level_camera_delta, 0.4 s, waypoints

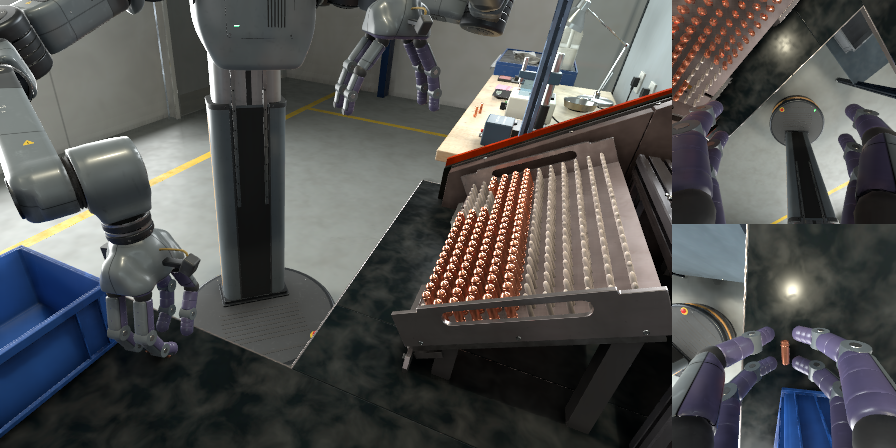R -228 497 473, 13 99 -4, -28 0 -96, 21, tips 22 -21 175, 22 20 175, -22 20 175, -22 -19 175. L 110 206 796, 0 100 0, -94 0 -35, 151, tips 22 88 176, 22 -88 176, -22 -88 176, -22 88 176. Camera 546, 3 51 86, 100 -7 0

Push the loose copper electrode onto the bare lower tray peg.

R500506500500500500504t500498501i500502501m500502501r500497501 L500500500
